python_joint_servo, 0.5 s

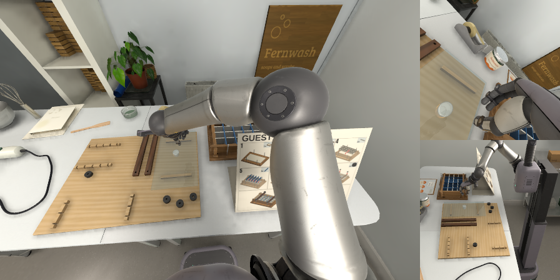R joints 136 -3 47 94 100 56 -79, 516 75 137, -1 -1 -100, 97 -26 0, 19, tips 12 23 105, 20 55 105, 5 54 106, -8 34 55. Torso joints 845. Base. Head -6 49. Camera 129 -8 565, 66 -6 -75, -10 -100 0
arm.servo_j([2.380, -0.054, 0.814, 1.643, 1.753, 0.970, -1.384])
arm.gripper.move(0.019)
arm.move_thumb(0.012, 0.023, 0.105)
arm.move_index(0.020, 0.055, 0.105)
arm.move_middle(0.005, 0.054, 0.106)
arm.move_ring(-0.008, 0.034, 0.055)
torso.move(0.845)
base.move(0.000, 0.000, 0.000)
head.move(-0.098, 0.850)

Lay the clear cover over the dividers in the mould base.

arm.servo_j([2.301, -0.103, 0.783, 1.655, 1.596, 0.769, -1.423])
torso.move(0.844)
